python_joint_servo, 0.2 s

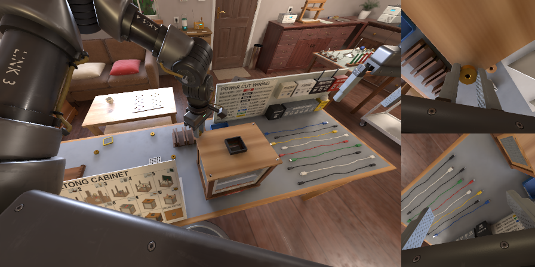R joints 142 33 -132 89 -84 41 132, 520 -361 1232, 0 0 -100, 0 100 0, 110. L joints 124 9 -125 112 -51 21 -104, 471 95 1038, 0 0 -100, -91 40 0, 24. Torso joints 763. Base. Head 12 50. Camera 125 15 1454, 63 13 -77, 21 -98 0
right.servo_j([2.480, 0.578, -2.298, 1.554, -1.472, 0.724, 2.303])
right.gripper.move(0.110)
left.servo_j([2.162, 0.151, -2.190, 1.950, -0.887, 0.367, -1.815])
left.gripper.move(0.024)
torso.move(0.763)
base.move(0.000, 0.000, 0.000)
head.move(0.207, 0.874)

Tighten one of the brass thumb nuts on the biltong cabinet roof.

right.servo_j([2.480, 0.578, -2.297, 1.555, -1.472, 0.724, 2.305])
left.servo_j([2.188, 0.139, -2.229, 1.957, -0.841, 0.376, -2.306])
left.gripper.move(0.013)
